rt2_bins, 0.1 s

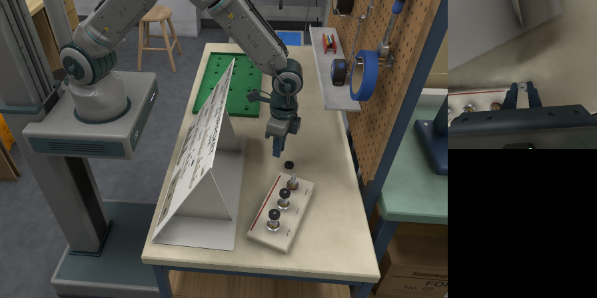R 578 -101 887, 0 0 -100, 37 93 0, 19. Base. Camera 504 -849 1546, -8 74 -66, 100 9 -1

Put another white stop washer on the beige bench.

0 128 130 121 128 128 128 233 128 128 128
